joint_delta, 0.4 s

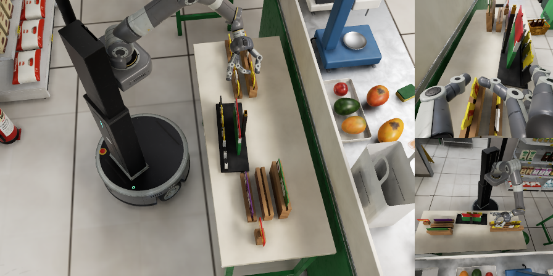R joints 32 49 18 99 129 -85 88, 512 -376 181, -29 -74 -60, -89 44 -11, 16, tips 0 -41 176, 30 103 172, 0 -2 169, -30 103 172. Torso joints 855. Base. Camera -464 -1206 1798, 31 37 -87, 75 -66 -1

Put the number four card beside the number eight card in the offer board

R493518495483494504503499t500500500i500500500m500500500r500500500 B500500500
